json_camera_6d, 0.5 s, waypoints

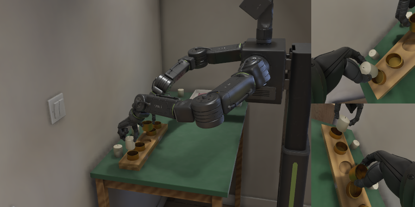R -41 92 1616, 5 94 35, -95 16 -27, 42, tips 11 9 104, 20 63 105, 5 64 105, -9 36 47, -18 35 43. L -110 146 1442, 5 93 35, 89 12 -44, 33, tips 13 -13 104, 19 -59 105, 6 -58 106, -8 -36 47, -18 -35 43. Base. Camera 749, -5 -94 -35
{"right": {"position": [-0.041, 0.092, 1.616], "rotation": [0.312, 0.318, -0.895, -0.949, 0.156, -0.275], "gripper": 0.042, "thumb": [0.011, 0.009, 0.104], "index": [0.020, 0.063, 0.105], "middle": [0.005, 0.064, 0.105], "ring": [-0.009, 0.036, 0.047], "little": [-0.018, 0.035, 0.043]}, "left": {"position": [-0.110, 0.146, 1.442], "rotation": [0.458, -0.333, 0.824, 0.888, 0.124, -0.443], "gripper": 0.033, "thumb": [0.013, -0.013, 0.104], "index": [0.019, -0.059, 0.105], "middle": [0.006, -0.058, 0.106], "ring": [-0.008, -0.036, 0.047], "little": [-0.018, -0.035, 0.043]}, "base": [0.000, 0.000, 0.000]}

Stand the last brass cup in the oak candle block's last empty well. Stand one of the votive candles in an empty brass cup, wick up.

{"right": {"position": [-0.050, 0.136, 1.590], "rotation": [0.362, 0.323, -0.875, -0.931, 0.171, -0.322], "gripper": 0.028, "thumb": [0.013, 0.025, 0.102], "index": [0.019, 0.056, 0.104], "middle": [0.005, 0.056, 0.103], "ring": [-0.009, 0.036, 0.047], "little": [-0.018, 0.035, 0.043]}, "left": {"position": [-0.102, 0.159, 1.438], "rotation": [0.477, -0.334, 0.813, 0.876, 0.115, -0.468], "gripper": 0.018, "thumb": [0.014, -0.029, 0.101], "index": [0.018, -0.050, 0.103], "middle": [0.006, -0.050, 0.103], "ring": [-0.008, -0.036, 0.047], "little": [-0.018, -0.036, 0.043]}, "base": [0.000, 0.000, 0.000]}
